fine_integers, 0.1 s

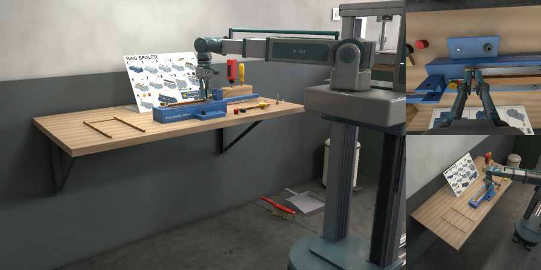R 307 -571 915, 0 0 -100, 100 0 0, 8. Base. Camera 1324 870 1227, -55 -79 -27, -82 57 -1
30736,-57149,91473,-22239,-22181,-14,768,0,0,0

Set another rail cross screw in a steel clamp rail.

30673,-57188,91044,-22240,-22181,-12,0,-12,0,0
